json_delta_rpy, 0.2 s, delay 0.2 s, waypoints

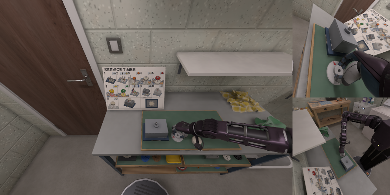R 415 -102 30, 0 0 -100, 46 89 0, 25, tips 12 23 104, 20 60 105, 5 60 104, -8 34 50, -18 33 45. Base. Camera 130 17 572, 70 17 -70, 23 -97 0

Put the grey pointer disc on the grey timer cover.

{"arm": {"position": {"x": 0.8, "y": 4.8, "z": 63.8}, "rotation": {"roll": 0.0, "pitch": -0.1, "yaw": 0.0}, "grip": 0.13, "thumb": {"thumb_x": 2.9, "thumb_y": 20.7, "thumb_z": -7.1}, "index": {"index_x": -1.3, "index_y": -12.3, "index_z": -3.1}, "middle": {"middle_x": -0.1, "middle_y": -6.2, "middle_z": -1.7}, "ring": {"ring_x": 0.0, "ring_y": 1.0, "ring_z": -2.6}, "little": {"little_x": -0.1, "little_y": 0.9, "little_z": -1.6}}, "base": {"forward": 0.1, "left": -0.3, "turn_left": 0.0}}
